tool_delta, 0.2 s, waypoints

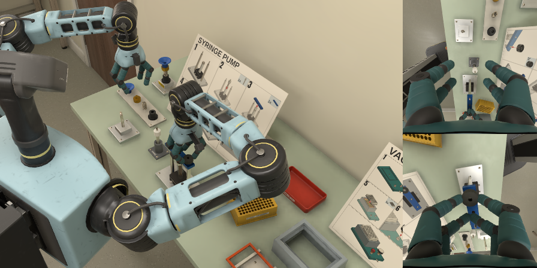R -42 902 838, -4 100 8, -89 0 -46, 21, tips 18 -18 131, 19 19 131, -19 6 126, -19 -5 126. L -204 817 1051, -1 100 0, 80 0 60, 51, tips 19 34 131, 19 -34 131, -19 -34 131, -19 34 131. Base. Camera 1069, 0 70 71, 100 0 0

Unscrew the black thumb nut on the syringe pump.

R504511499494500427485t500516495i500478491m500494497r500507497 L500500500500500500501t500500500i500500500m500499500r500500500 B500500500
